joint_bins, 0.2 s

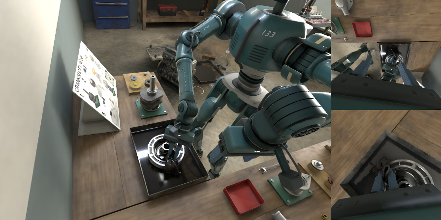R joints 82 -14 -120 53 -103 36 43, 557 171 74, 42 34 -84, 64 -77 1, 13. L joints 109 48 -103 64 -67 98 82, 535 347 334, -8 -19 -98, 91 -42 0, 76. Torso joints 456. Base. Camera 819 443 699, -42 -58 -70, -86 49 11

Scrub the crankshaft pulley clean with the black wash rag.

135 148 131 184 82 140 182 18 128 128 128 128 128 128 128 175 128 128 128 128
